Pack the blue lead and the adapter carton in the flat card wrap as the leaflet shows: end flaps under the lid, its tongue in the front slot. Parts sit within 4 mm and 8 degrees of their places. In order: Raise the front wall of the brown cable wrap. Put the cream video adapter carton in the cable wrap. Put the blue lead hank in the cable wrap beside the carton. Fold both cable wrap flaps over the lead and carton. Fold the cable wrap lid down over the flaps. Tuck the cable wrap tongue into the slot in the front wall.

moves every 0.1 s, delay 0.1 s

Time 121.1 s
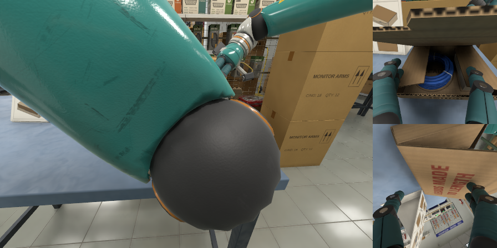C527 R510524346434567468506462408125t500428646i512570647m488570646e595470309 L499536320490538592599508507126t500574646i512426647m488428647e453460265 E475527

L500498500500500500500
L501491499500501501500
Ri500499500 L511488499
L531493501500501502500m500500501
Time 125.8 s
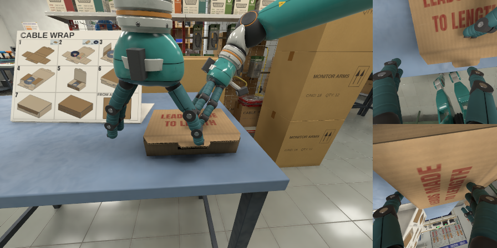C527 R505536337443580482505481402124t500428646i512570647m488570646e597467307 L488531302495599509599506487126t500575646i512426647m488426647e441435257 E475527

Ri500501500
hold
L500501500
hold
hold
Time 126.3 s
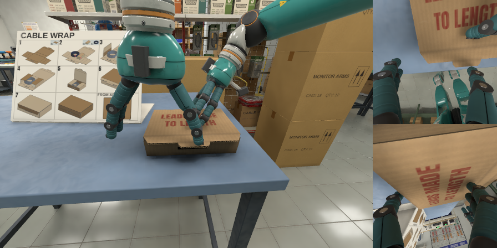C527 R505535337443580482505482402125t500428646i512570647m488570646e597467307 L488531302494600505599507488126t500575646i512426647m488426647e441437258 E475527

hold
L500506499
R501501500i500501500 L500512499500501500500
L500517499502502500500
R501500500501501500500 L500518500
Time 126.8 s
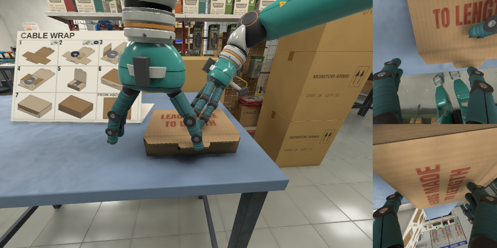C527 R505536337443580482505482402125t500428646i512571647m488570646e597467307 L488535302494600505599507487126t500576645i512426647m488426647e441438258 E475527

R500500500i500499500 L500518499494496502500
R500501500501500500500i500499500 L499518499486492504500t500499500
R500501499 L500514505492496502500
R500500497501500500500 L499511514505502499500
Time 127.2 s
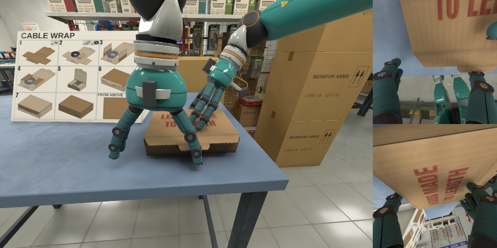C527 R505536337443581484504483402125t500428645i512570647m488570646e598467307 L488542301491599494599508492126t500576645i512426647m488426647e444446261 E475527

R500500495502500500500 L498509519517508497500t500498501
R500502494t500505502 L498508519522511496500
R500502495501499500500t500508503 L499504513516507496500
Rt500510504 Lt500496502
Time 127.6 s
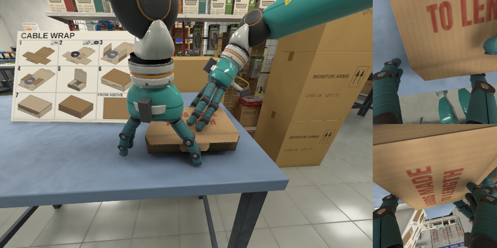C527 R505536336443581486504486401126t500422643i512570647m488570646e599466307 L488546308497599517598506480126t500577644i512426647m488426647e443445261 E475527

Rt500511504
Rt500512504 Lt500496502
Rt500513504
Rt500514504 Lt500496502
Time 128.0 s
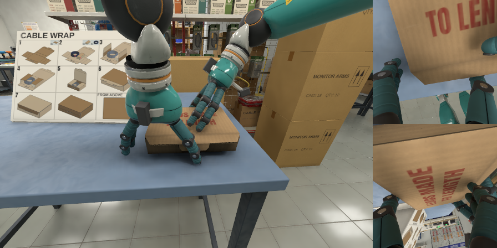C527 R505536336443581486504486401126t500423644i512572646m488570646e599466306 L488546308499598519598505479126t500576645i512426647m488426647e442444260 E475527

Rt500514504
Rt500514504
Rt500514504i500497501 Lt500496501
Rt500514504i500496501 L498499504501499500500e504496500
Rt500515504 L498499509507502499500t500496501e503492498
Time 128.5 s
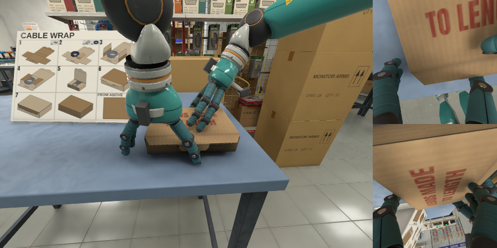C527 R505536336443581487504486401126t500426644i512573646m488570646e599466306 L488546308499598519598505479126t500575646i512426647m488426647e442444260 E475527

R499502495499499500500t500515505i500495502 L498498516514505498500e500490497
R499502496498499500500t500516505 L498494518518507496500
R499502495496499500500t500517505i500495502 L498491516519508495500
L498488514519508495500e483497495
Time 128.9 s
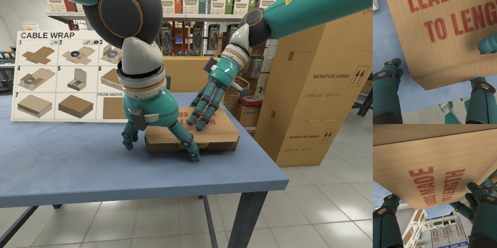C527 R505535337443581486504485401126t500425644i512571646m488570646e599466307 L488546312505594535595506471126t500576645i512426647m488426647e442440259 E475527

R499504493t500519505 L499488510519508495500e461518495
R499505494t500520506 L499488507519507494500t500495503e448535493
R499506495t500520506 L499485505517506494500e455532491
R500506496500498499500t500519505i500493502 L499483503513504495500
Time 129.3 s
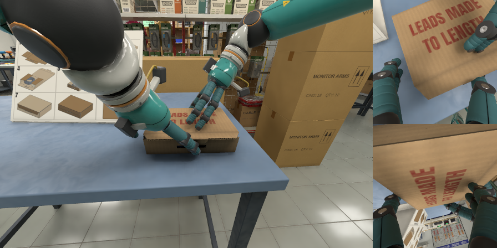C527 R505536336442580484503482402126t500427645i512574646m488570646e598467307 L489542315518580557590510458126t500576645i512426647m488426647e428446257 E475527

Ri500490503 L499485503508501497500
R502507496t500515503i500487504 Lt500494502
Rt500513503i500485505 L498493504501499498500
Ri500483506
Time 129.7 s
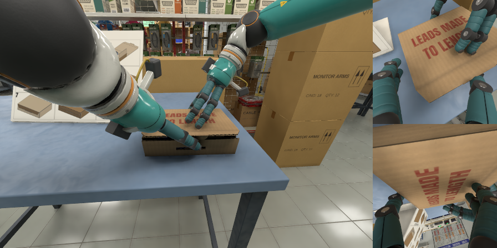C527 R505535337442580482503480402125t500432647i512578643m488570646e598467307 L490539315523572566588513455126t500576646i512426647m488426647e420452255 E475527

Rt500512502i500481506
Rt500511502i500479506 L499495502
R502507497t500510502i500478507 L499495499501499498500
R502506499i500477507 L499499497497497499500
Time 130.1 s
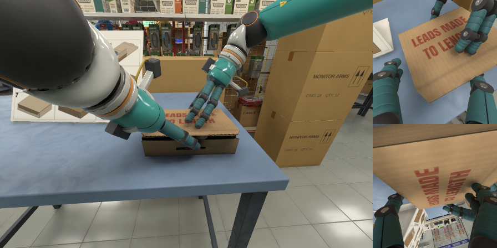C527 R505535337442580482503480402125t500431646i512578644m488570646e597467307 L490539315523571566588513455126t500574646i512426647m488426647e420452255 E475527

R502504500501498500500t500510502i500476507 L498506496490494500500
R501503501t500509502i500477506 L499507489483490502500t500498501
R501502500t500507502i500481505 L500505479477487504500
R501501499 L500495478475486505500t500499501e531467502
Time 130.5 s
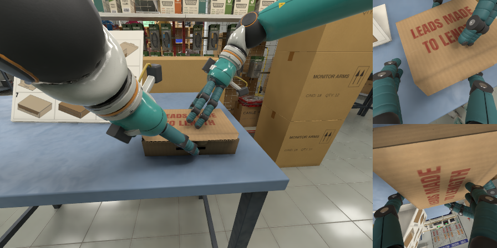C527 R505536337443580481504480402117t500433647i512566648m488570646e597468308 L489541312517579558591510460126t500572647i512426647m488426647e424448256 E475527

Rt500504501i500492502 L500484483476487505500t500501500e519477499
R500501498502500499500t500503501i500495501 L501477492480489504500t500503499e511487499
Rt500502500i500497500 L501478502484491503500t500503498e509494501
R500502499t500501500i500499500 L501483507489494502500
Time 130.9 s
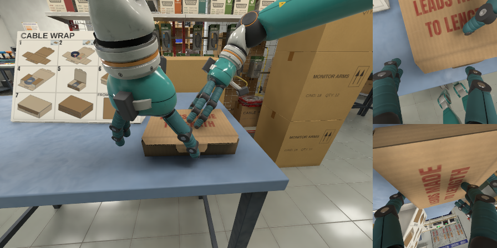C527 R505535337443580482504481402114t500434647i512560650m488570646e597467307 L488537304502595531597506476126t500573647i512426647m488426647e433439256 E475527

Rt500501500i500501499 L501490506493497501500
Rt500499500i500503499
Rt500498500i500505499
Rt500498499i500506499
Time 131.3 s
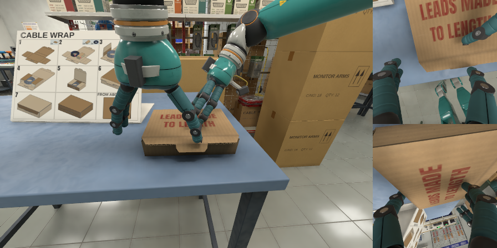C527 R505535337443580482504481402115t500433647i512561649m488570646e597467307 L488532306498598520598506481126t500575645i512426647m488426647e435439257 E475527

Rt500497499i500506499
Rt500497499i500506499
R500501499i500505498 L499503503499500500500
R499501498499501500500i500504498 L497508506498501500500
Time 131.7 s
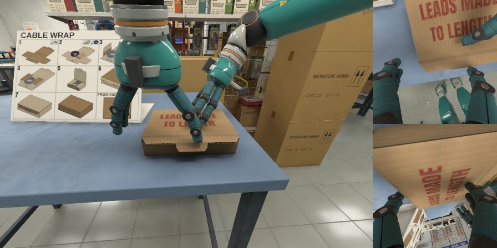C527 R505535337443581482504481402122t500430646i512568648m488570646e597467307 L488532306498598520598506481126t500575645i512426647m488426647e435438257 E475527

R499501498499502500500 L496513506
R499500498 L497517504
R499499498499500500500i500499500 L498519504500500501500t500499501
R500501497 L499519508
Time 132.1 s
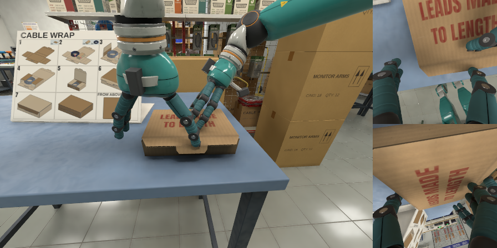C527 R505536336443580483503481402125t500428646i512572646m488570646e598467307 L487536308499598518598505479126t500577644i512426647m488426647e435443258 E475527

R500502498498500500500 L500520509t500496502
R500501500497500500500 L501521505t500494503
R500500500497500500500t500503501 L500517502t500493503
R500499500497500500500t500504501 L499511503t500492504
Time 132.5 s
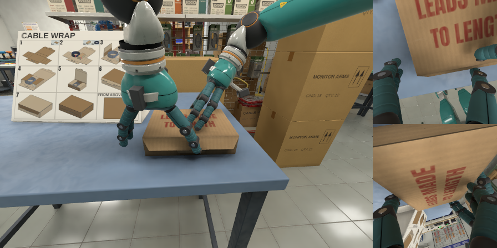C527 R505536335443580481503478402126t500426645i512571646m488570646e597467308 L487543310501599517597503478126t500580643i512426647m488426647e435448260 E475527

R500499500497500500500 L499504504t500493503
Rt500506502
Rt500507502
R500500498t500508503 Lt500495502
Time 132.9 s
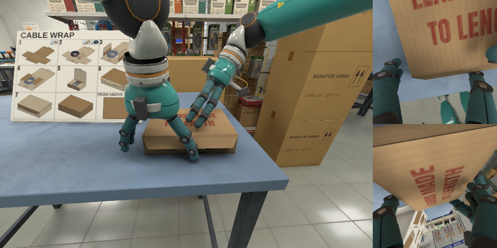C527 R505535336443579478502475403126t500425644i512571646m488570646e597468308 L487545310499598518597505478126t500575646i512426647m488426647e437449261 E475527

hold
Rt500509503 L498499503
Rt500510503 L498497504
L498495505
R499500497t500511504 L498494505
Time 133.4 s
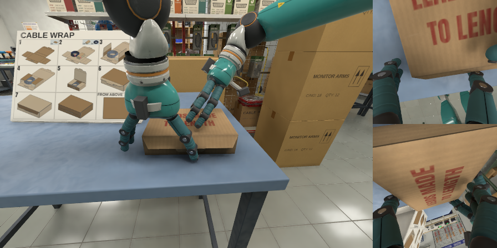C527 R505535336443579478502475403126t500425644i512571646m488570646e597468308 L487545310499598517597505478126t500575646i512426647m488426647e437449261 E475527

Rt500512504 L499495505t500497501
L499497504
R499501496t500514504
Rt500514505 Lt500498501
